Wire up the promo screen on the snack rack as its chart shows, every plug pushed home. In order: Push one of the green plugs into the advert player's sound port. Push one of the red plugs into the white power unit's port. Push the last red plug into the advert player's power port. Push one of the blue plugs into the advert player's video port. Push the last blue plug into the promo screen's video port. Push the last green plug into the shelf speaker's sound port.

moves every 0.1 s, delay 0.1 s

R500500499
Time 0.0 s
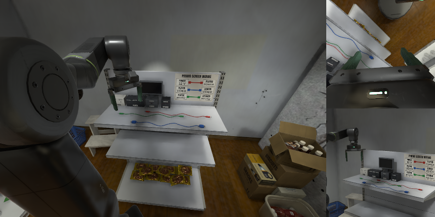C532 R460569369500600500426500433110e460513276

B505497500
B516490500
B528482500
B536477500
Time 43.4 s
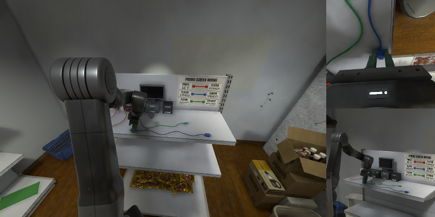C532 R453629394474597502490500400020e458522314

R498473504500506500500
R497473508501510500500
R496478512500515500500
R496487515500517500500
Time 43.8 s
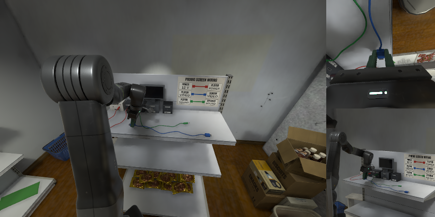C532 R452619396474597505481500402020e458520310

R496495517500518500500
R496499517500519500500
R496499517501519500500
R495499516501519500500
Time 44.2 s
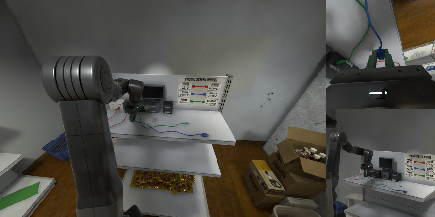C532 R451616404477597511455500410020e457521312

R495499516501519500500
R495499516500519500500
R495499516500518500500
R495499517500518500500
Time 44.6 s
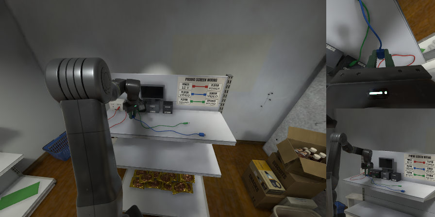C532 R449616411481597518432500427020e455523315

R495499517501519500500
R496500516501519500500
R496499516501519500500
R496499515500519500500
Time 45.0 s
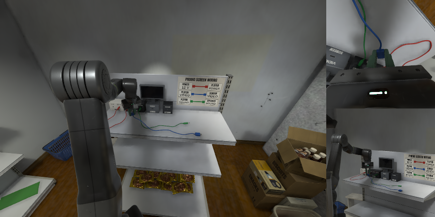C532 R447616419487597523414500449020e452525319

R496499515500519500500
R496499516500518500500
R495499517501518500500
R495500517501519500500
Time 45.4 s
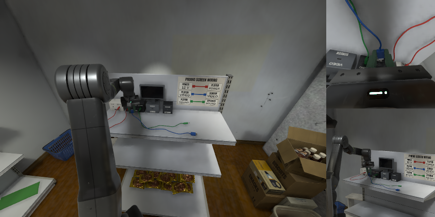C532 R445616427494597525403500476020e450528325

R496503516500519500500
R497507515500516500500
R498510514501512500500
R499510511501507500500
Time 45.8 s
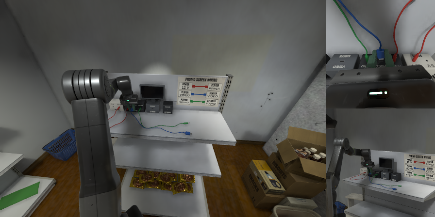C532 R443618434501597526400500503020e446533331

R500507508
R501503505
R501500503
hold
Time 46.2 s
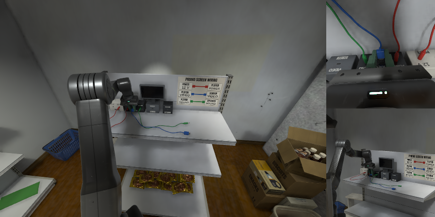C532 R443622439503596526400500509020e446536335

R500499499500501500500
hold
hold
hold
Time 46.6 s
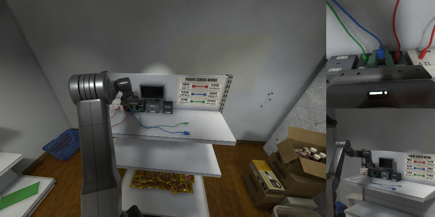C532 R443622439503596526400500510020e445537336

R500499501
R500499503
R500499504
R500498504
R501498504
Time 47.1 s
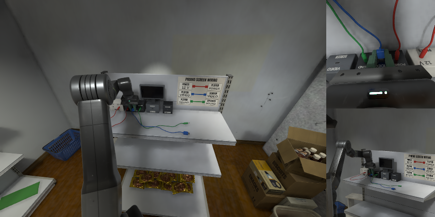C532 R443622441503597526400500510020e445538337

R501498506
R501498508
R500500500500500500500
R500499500502500500500
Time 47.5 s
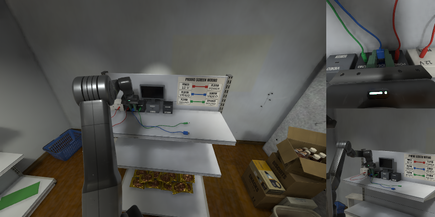C532 R444622442503597524400500510020e445539340

hold
hold
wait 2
R500498501502500500500
hold
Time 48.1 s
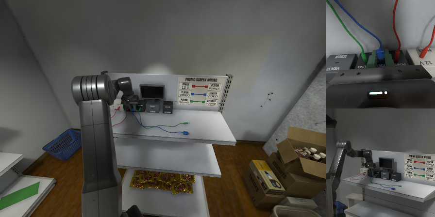C532 R443622441503597524400500509020e445539338

R500498500502500500500
hold
R501498500
hold
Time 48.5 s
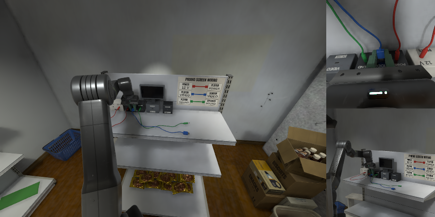C532 R444622441502597526400500509020e445538338

R501497500
hold
R501496500
hold
R500499498500500500500
R500499498501500500500
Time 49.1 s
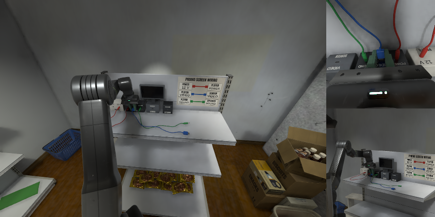C532 R444622441502597526400500509020e445538337

hold
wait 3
R500499499
R500499501
R500498503
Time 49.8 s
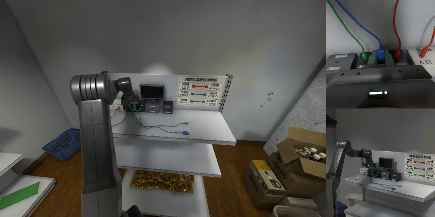C532 R444622441502596526400500509020e446538337

R501498505500500501500
R501499506
R501499506501500500500
R501499507
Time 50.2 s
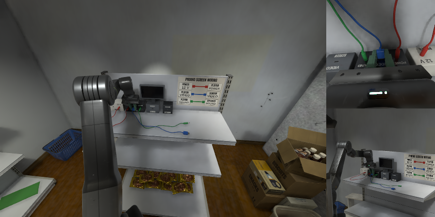C532 R444622443502597525400499509020e446539339

R501499507
R500499507
R500499508
R500500500501500500500
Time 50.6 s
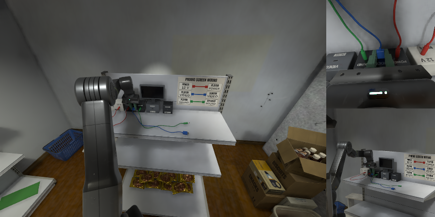C532 R444621444502597524400500510020e445541341

hold
R500499500
hold
hold
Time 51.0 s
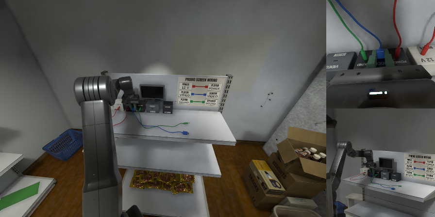C532 R444622443502597524400500510020e445540340

hold
R500499500502500500500
R500499498
hold
hold
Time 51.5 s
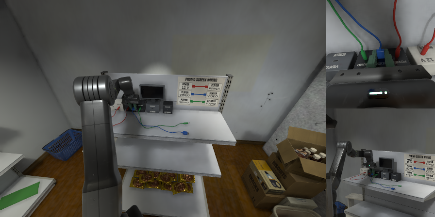C532 R444622443502597526400499510020e445539339

R500499498
hold
R500499497
hold
hold
R500499498500500500500
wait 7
R500499498500500500515
R500499498500500500512
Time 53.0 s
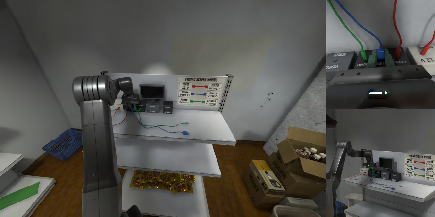C532 R444622443502596526400499510020e446539338

hold
hold
hold
hold
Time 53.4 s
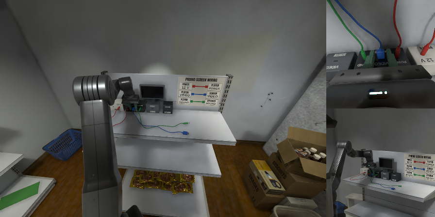C532 R444622443502596526400499510032e446539339

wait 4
R500499499
R500499500
hold
hold
R500498498
R500494497
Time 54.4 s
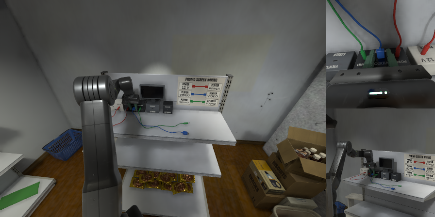C532 R444622443502596526400499510032e446539339

R501490496500500499500
R503486495500501499500
R506485494500503500500
R515488489500508500500
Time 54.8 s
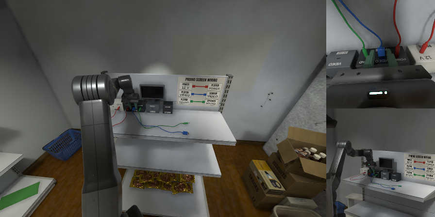C532 R445618442503596526401500510032e446538338

R525493484500513500505
R532497479500516500500
R535499476500518500500
R536500474500519500500
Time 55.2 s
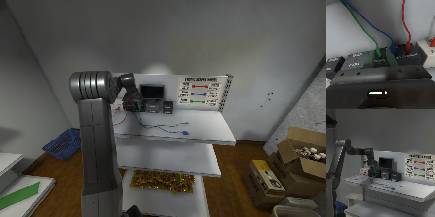C532 R454615436507597525404500527033e450534333

R536499474500519500500
R537499474500518500500
R537500475500518500500
R537500475500519499500
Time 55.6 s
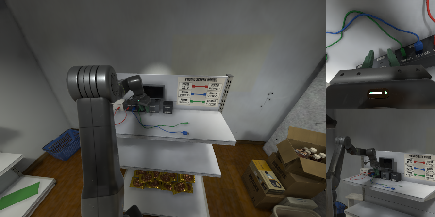C532 R470615426513597522415499553037e455528326

R536499475500519499500
R536498475500519500500
R537497475500519500500
R536498476499519500500
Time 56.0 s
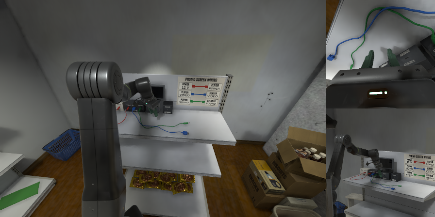C532 R486615416519596518434499575037e460525320

R535498478499519500500
R536499477500518499500
R536500476500518499500
R536499476500519500500
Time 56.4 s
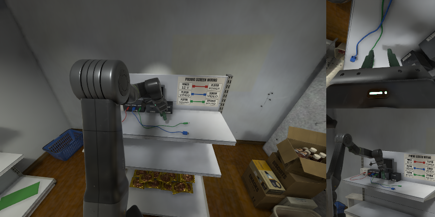C532 R502615406524597511458500591037e465524317

R536499476500519500500
R536500476500519500500
R536502477500519499500
R535503478500518499500
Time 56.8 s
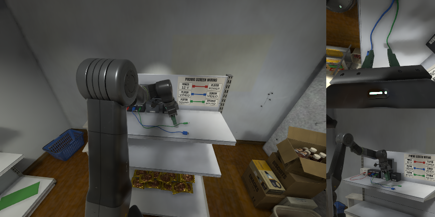C532 R518615396525597504485500599037e470523315

R532503479500516500500
R523502484500512500500
R514502490500508499500
R505501495
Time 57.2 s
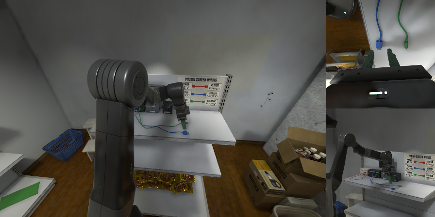C532 R532617388525597498509499600037e475523315

R501500498
R499499499500500500500
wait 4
R499500500
hold
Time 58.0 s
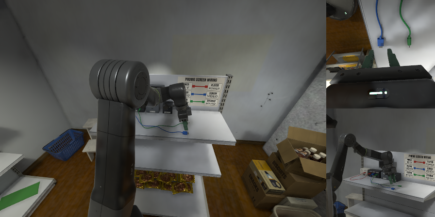C532 R533617387526596497512500599037e476524315

hold
hold
R499502499500503500500
R498506500500506500500
R498513500500507500500
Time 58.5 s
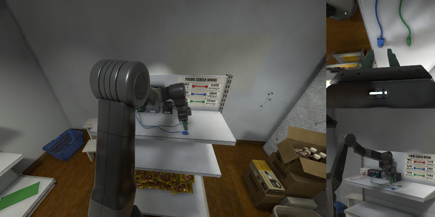C532 R533618387526596497514500599037e476524315

R498519500500506500500
R498521499
R498520498500501500500
R499515498
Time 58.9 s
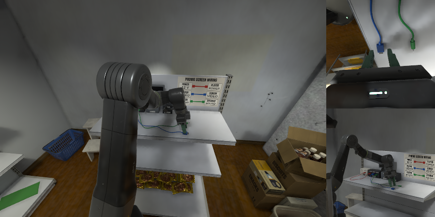C532 R532625387526597494522500598037e477526319

R499509499
hold
R500500499
R500500499500500500463
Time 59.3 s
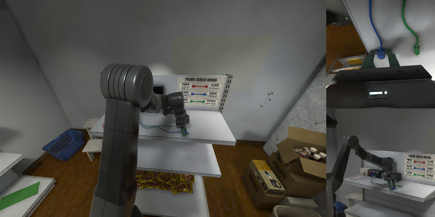C532 R532630387526597494522500597037e478527321

hold
hold
hold
hold
hold
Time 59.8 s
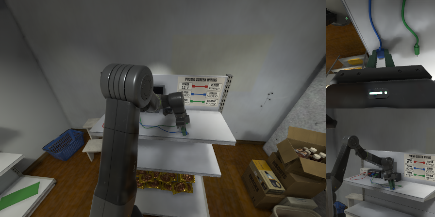C532 R532630387526597494522500597020e478527321

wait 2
R499495499
R499489500
R497480501500498500500
R493474503500494500500
R487473508500489500500
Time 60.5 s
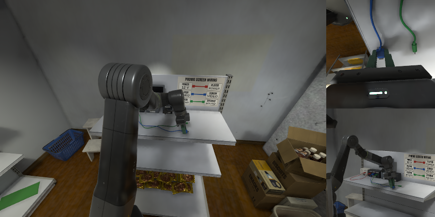C532 R532626387526597494521500598020e477526319

R483478513500486500500
R480487516500483500500
R479494517500481500500
R479497518500481500500
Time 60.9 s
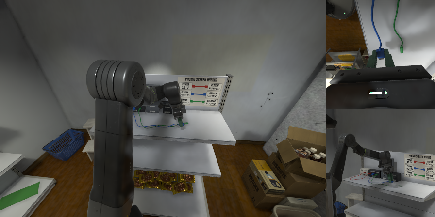C532 R525617393526597500501500600020e473524316

R479498518500482500500
R479500517500482501500
R479500517501481501500
R479500517501481500500
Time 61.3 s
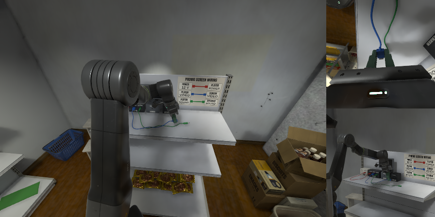C532 R516616401525597506473501596020e470524318

R478499516500481500500
R479499517500481500500
R480499517501481500500
R479499516501482500500
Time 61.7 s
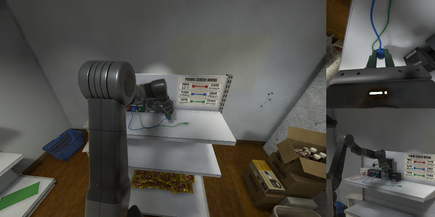C532 R507616409522597514446500584020e467525319

R478498515500482500500
R478498515500481500500
R478499516500481501500
R478499517500481501500
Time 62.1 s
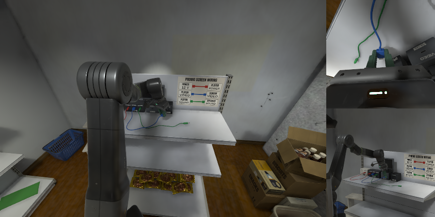C532 R498616416518597519425500566020e465526321

R479500516500481500500
R479500516501482500500
R479499517501482500500
R479500516500481500500
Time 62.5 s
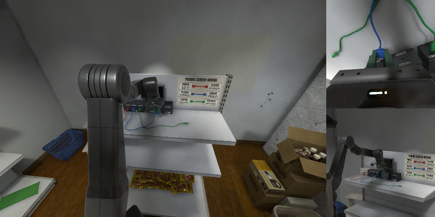C532 R489616424511597524409500542020e463528325

R480503515500482500500
R483508514500484501500
R487510514500488501500
R492510512500493500500
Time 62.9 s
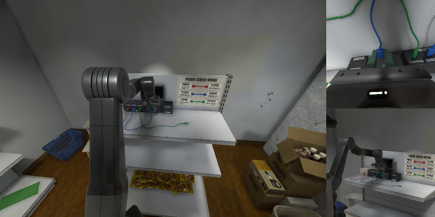C532 R480618431504597525401500516020e461531330

R496507509501497500500
R499503505501499500500
R501500503
hold
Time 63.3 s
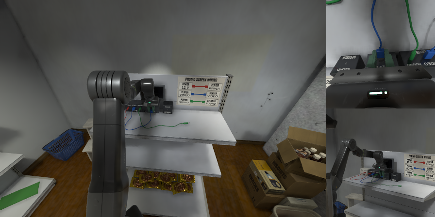C532 R478622436502597526400500509020e461534334

R500499499
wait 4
R500499498
hold
hold
hold
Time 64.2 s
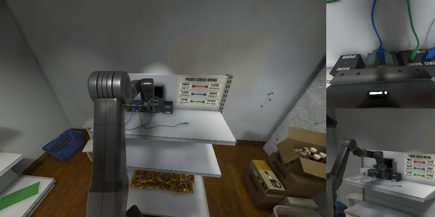C532 R478622436502597526400500509020e461535335

R501498500
R501498502
R501498504
R500499505
R500499504
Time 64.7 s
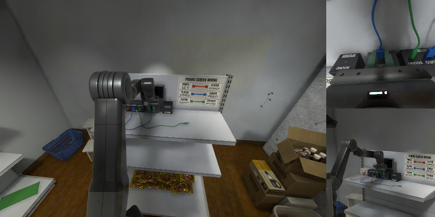C532 R479621438502597526400500509020e461535336

R500498505
R501498505
R501498505
R500498506
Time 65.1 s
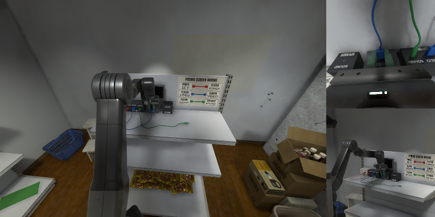C532 R479621439502597525400500509020e461537338

R500498507
R501498506
R501498507
R501498508
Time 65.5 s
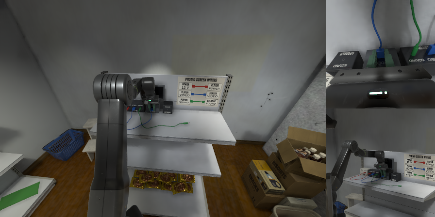C532 R479621441502597524400500509020e461538340

R500499500502500500500
hold
hold
hold
